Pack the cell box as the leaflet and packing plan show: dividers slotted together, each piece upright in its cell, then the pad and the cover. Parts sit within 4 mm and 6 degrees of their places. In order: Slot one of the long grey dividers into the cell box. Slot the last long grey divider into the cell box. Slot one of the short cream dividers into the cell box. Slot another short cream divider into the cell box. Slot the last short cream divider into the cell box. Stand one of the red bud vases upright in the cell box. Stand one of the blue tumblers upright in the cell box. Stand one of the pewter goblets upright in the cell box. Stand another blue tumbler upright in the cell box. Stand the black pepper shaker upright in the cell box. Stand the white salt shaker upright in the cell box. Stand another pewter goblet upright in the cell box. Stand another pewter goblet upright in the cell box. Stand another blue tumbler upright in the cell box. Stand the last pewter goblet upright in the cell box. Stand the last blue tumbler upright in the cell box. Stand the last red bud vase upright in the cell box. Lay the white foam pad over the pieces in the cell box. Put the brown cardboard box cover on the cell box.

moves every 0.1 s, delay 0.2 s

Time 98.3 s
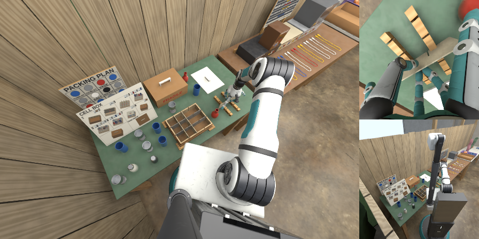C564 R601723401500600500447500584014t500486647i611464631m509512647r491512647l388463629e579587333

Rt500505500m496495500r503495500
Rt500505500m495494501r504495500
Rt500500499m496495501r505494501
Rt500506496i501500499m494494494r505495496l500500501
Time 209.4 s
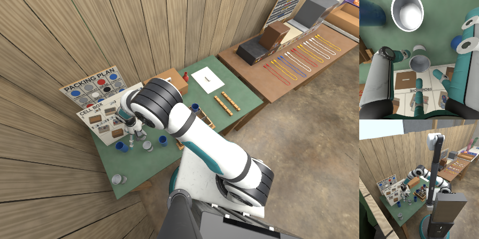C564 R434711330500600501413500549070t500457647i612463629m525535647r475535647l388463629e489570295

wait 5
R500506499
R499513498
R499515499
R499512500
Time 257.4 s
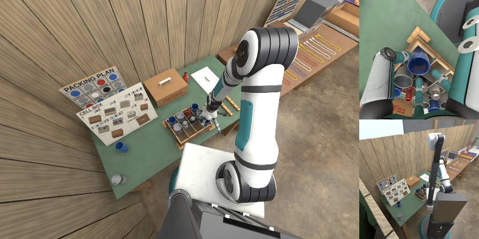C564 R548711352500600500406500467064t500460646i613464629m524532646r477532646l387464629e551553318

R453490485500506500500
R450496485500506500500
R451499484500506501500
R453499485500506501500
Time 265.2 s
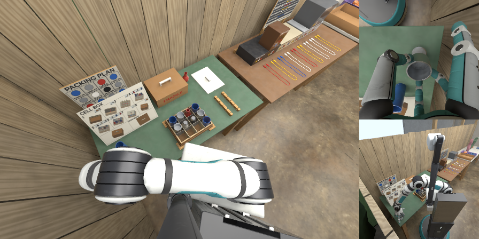C564 R410716258500600500407500537049t500467646i596469642m519526646r481526646l401468640e475575256

R502456503l503501502
R505450504i499501500l503501502
R512455512500503500500i499500500l501500501
R522468521500505499500
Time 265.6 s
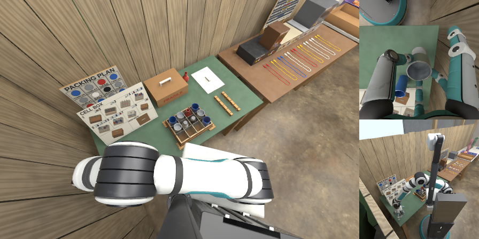C564 R411701259500600500407500537049t500467646i590471645m519526646r481526646l404469643e480566256

R531483529500507499500
R537493533500507500500r506489496l496499497
R539498536500508500500
R538498537500508500500
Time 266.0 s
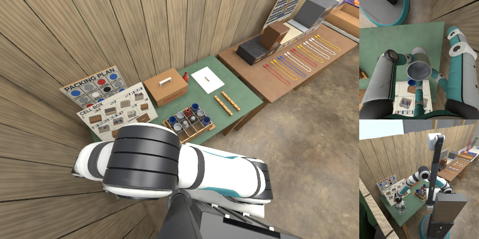C564 R420690268500600500411500545049t500467646i589471645m519526646r481526646l404469643e490553260

R538499537500508499500
R539499538500508499500
R538499537500507500500
R537499535501507500500
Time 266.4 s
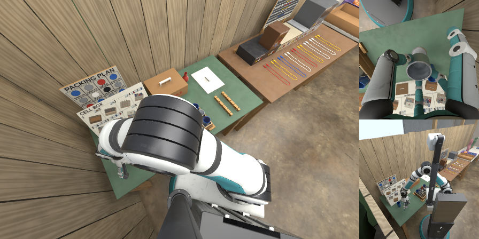C564 R437689284500600500416500555049t500467646i589471645m519526646r481526647l405469643e497547267

R536499536501508500500
R536498537500508499500
R537499537500508499500
R539500534501508500500
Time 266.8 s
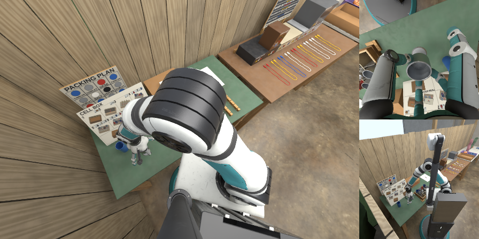C564 R452689300500600500423500564049t500467646i589471645m519526646r481526647l405470643e505543275

R541499532501508500500
R542498532501508500500r508490496
R543497531500509499500
R544497529500509499500
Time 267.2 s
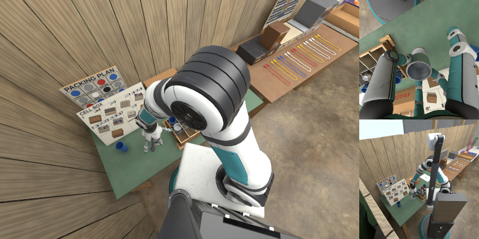C564 R469689314500600500431500573049t500467646i589471645m519526646r481526647l405470643e512541282

R544499527501509499500
R544501525501509500500
R545501523500509500500m493492496r507490495
R545499522500509499500
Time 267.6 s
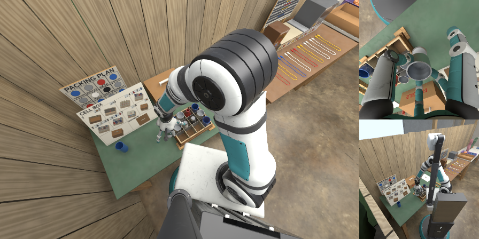C564 R488689327500600500442500581049t500467646i589471645m519526646r481526647l405470643e521539288

R546498519501509499500
R547497517501508499500
R548498514501507499500
R549500512500507500500
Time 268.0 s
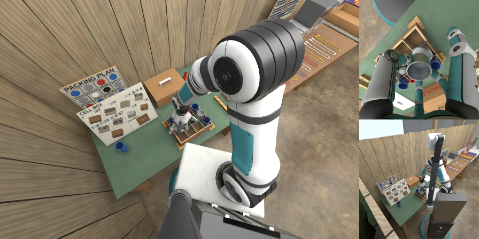C564 R507690336500600500453500588049t500467646i589471645m519526646r481526647l405470643e530538293

R549501512500507500500
R547503513500507499500
R535510509501505499500
R520517505
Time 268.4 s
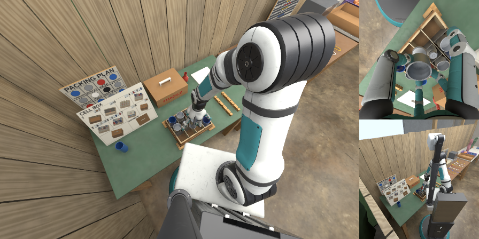C564 R528690342499600500463500593049t500467646i589471645m519526646r481526647l405470643e540537296

R508518501
R502514500500500499500
R501507499
hold
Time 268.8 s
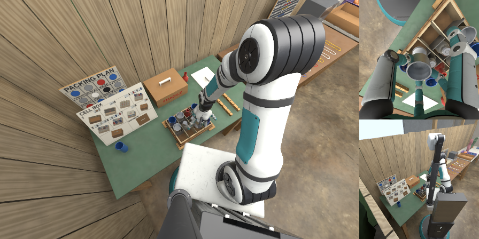C564 R535697344500600500466500594049t500467646i589471645m519526646r481526647l405470643e544541303

hold
hold
hold
hold
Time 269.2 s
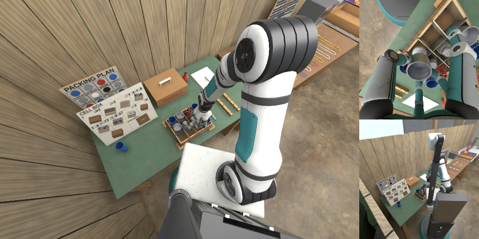C564 R535698344500600500466500594049t500467646i589471645m519526646r481526647l405470643e543542305

R500499498
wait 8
R501499498
R501501498
R502503498
R501504499
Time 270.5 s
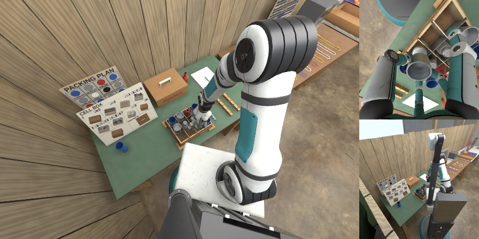C564 R535698344500600500466500594049t500467646i589471645m519526646r481526647l405470643e543542305

R500505499
R500505499
R501504498
R501503498
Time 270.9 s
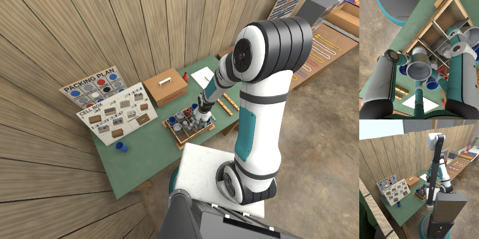C564 R535701344500600500466500594049t500467646i589471645m519526646r481526647l405470643e543543307

R501504498
R501504498
R502504498
R502504499
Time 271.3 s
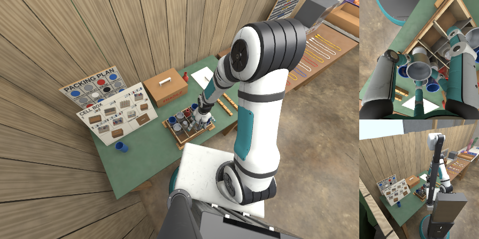C564 R535703344500600500466500594049t500467646i589471645m519526646r481526647l405470643e543545308

R501504499
R501504499
R501504499
R501505499
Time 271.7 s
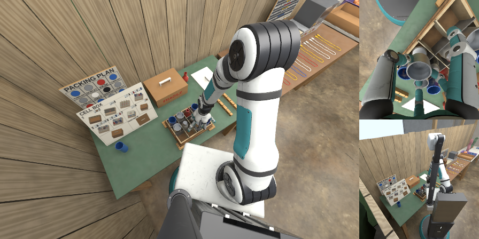C564 R536706343500600500466500594049t500467646i589471645m519526646r481526647l405470643e542547311

R500505499
R500504499
R501503499
R501503499
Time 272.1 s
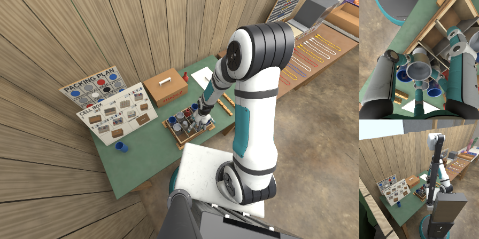C564 R536708344500600500466500594049t500467646i589471645m519526646r481526647l405470643e542548312

R501503499
R500504499
R500504499
R500504499
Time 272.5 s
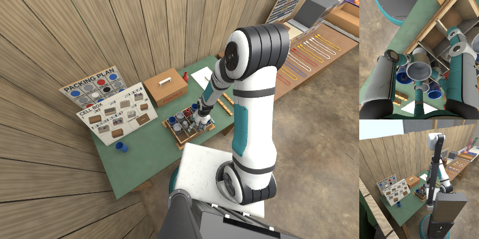C564 R536710344500600500466500594049t500467646i589471645m519526646r481526647l405470643e542550314

R500504499
R501504498
R501504499
R501504499m494493497r508490495
